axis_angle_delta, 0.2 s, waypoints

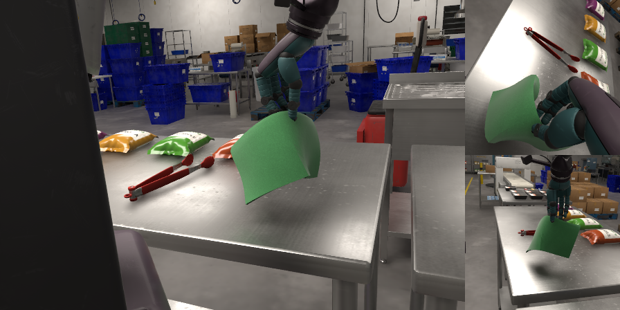R 252 -385 175, -16 -11 -98, 84 51 -19, 5, tips 15 37 124, 21 58 126, 4 55 125, -13 51 122, -27 52 109. Camera -332 -66 297, 90 -33 -27, -36 -93 -7

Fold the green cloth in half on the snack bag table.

position: -0.4 0.1 0.5; rotation: 0.77 -0.63 -0.07 1.0; gripper: 0.1; thumb: 0.0 0.3 -0.1; index: 0.0 -0.2 -0.1; middle: 0.0 -0.1 -0.1; ring: 0.0 -0.1 0.0; little: -0.1 0.1 0.0
